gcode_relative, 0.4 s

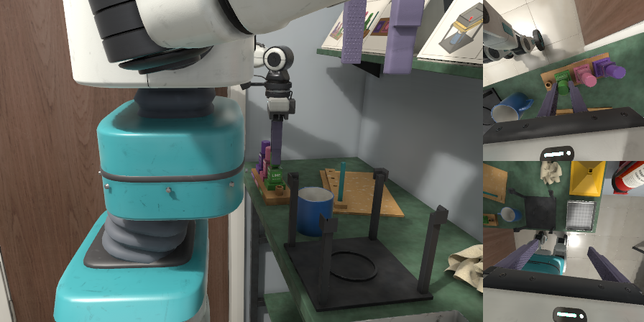R 277 -126 400, 0 0 -100, 0 -100 0, 128. L 253 405 107, 0 0 -100, 8 100 0, 27. Base. Camera 101 -575 427, 6 95 -32, 100 -6 1

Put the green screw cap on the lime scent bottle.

T2 G91 G1 X0.0 Y-0.4 Z-0.1 A0.2 B0.0 C-0.3 S42.5
